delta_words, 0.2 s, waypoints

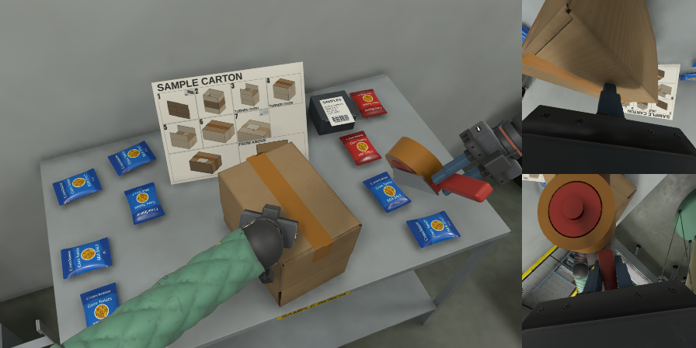R 354 701 513, -69 70 -17, 71 62 -34, 22. L 43 862 534, 18 69 70, -97 -1 25, 0. Base. Camera 1110, 1 80 60, 100 -2 0

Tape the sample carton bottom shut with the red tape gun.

R right 30 down 16 away 35 tipaway 6 ccw 3 tipright 3 close 22 L down 5 tipaway 0 open 1 B500500500
